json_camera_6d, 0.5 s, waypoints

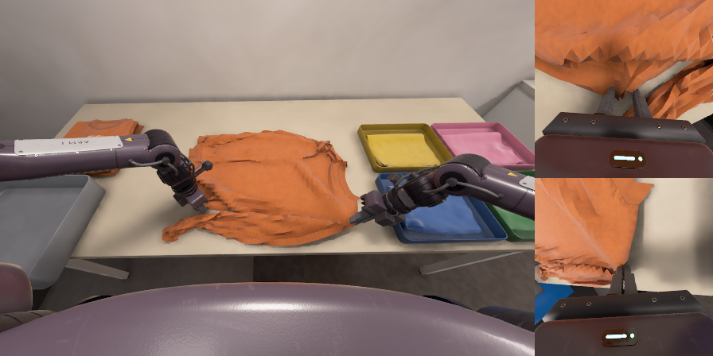R 274 132 598, -46 51 73, 86 46 22, 2. L -235 97 668, 2 56 83, 71 58 -40, 32. Base. Head 0 55. Camera 615, -1 -57 -82
{"right": {"position": [0.274, 0.132, 0.598], "rotation": [0.226, -0.727, 0.649, 0.860, 0.461, 0.218], "gripper": 0.002}, "left": {"position": [-0.235, 0.097, 0.668], "rotation": [0.705, -0.595, 0.385, 0.709, 0.578, -0.404], "gripper": 0.032}, "base": [0.000, 0.000, 0.000], "head": [0.000, 0.961]}

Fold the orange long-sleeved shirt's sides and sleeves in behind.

{"right": {"position": [0.274, 0.132, 0.599], "rotation": [0.224, -0.727, 0.649, 0.860, 0.461, 0.218], "gripper": 0.000}, "left": {"position": [-0.236, 0.102, 0.674], "rotation": [0.706, -0.593, 0.388, 0.708, 0.574, -0.411], "gripper": 0.025}, "base": [0.000, 0.000, 0.000], "head": [0.000, 0.961]}
